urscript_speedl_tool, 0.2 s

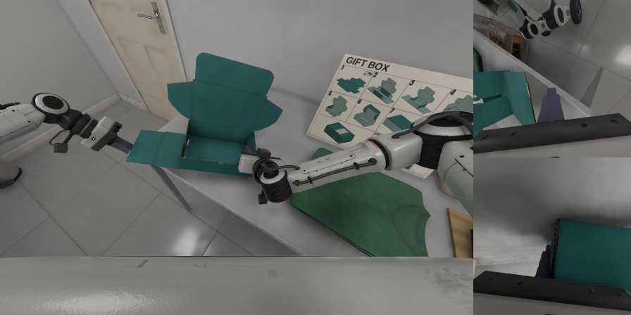R 49 467 371, -15 55 82, -97 -25 -1, 8. L -334 468 339, 57 82 0, -82 57 -1, 0. Base. Head 0 54. Camera 495, 0 81 58, 100 0 0

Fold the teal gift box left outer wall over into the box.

speedl(in_tool([0.001, 0.004, 0.000, 0.08, 0.00, -0.12]), a=5) # right
rq_move(255) # right
speedl(in_tool([0.006, -0.089, -0.094, 0.26, 0.00, 0.00]), a=5) # left
rq_move(255) # left
set_base([0.000, 0.000, 0.00])
set_head([0.00, 0.00])
